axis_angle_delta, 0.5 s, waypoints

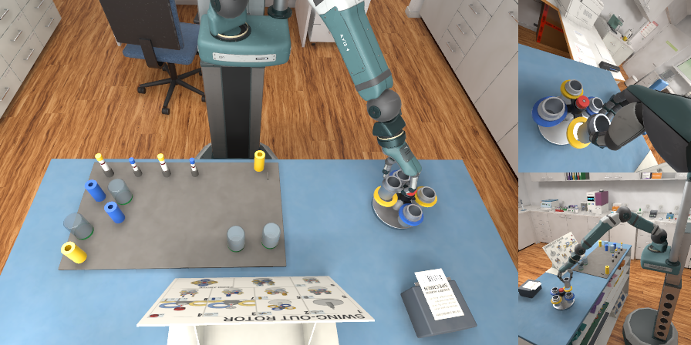R 588 465 160, 2 2 -100, 76 65 3, 34, tips 16 22 124, 22 70 125, 4 72 125. Base. Camera 1039 51 862, -56 5 -83, 2 100 4

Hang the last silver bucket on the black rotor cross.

position: -0.1 0.8 -0.4; rotation: 0.50 -0.08 0.86 0.8; gripper: 1.9; thumb: 0.1 1.6 -0.3; index: -0.1 -1.0 -0.2; middle: 0.0 -0.5 -0.1
base: 0.0 0.0 0.0
